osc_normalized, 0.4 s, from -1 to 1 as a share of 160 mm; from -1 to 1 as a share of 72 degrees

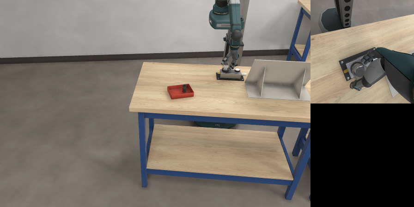R 73 615 958, 55 25 -80, -73 -32 -60, 75, tips 15 2 124, 21 91 125, 4 92 126. Base. Camera 494 2543 1960, 5 -82 -58, -100 -5 -1

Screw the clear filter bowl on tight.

[0.008, -0.006, 0.003, -0.003, 0.002, 0.360, -0.55, 0.000, 0.000, 0.000, 0.000, 0.000, 0.000, 0.000, 0.000, 0.000, 0.000, 0.000, 0.000]
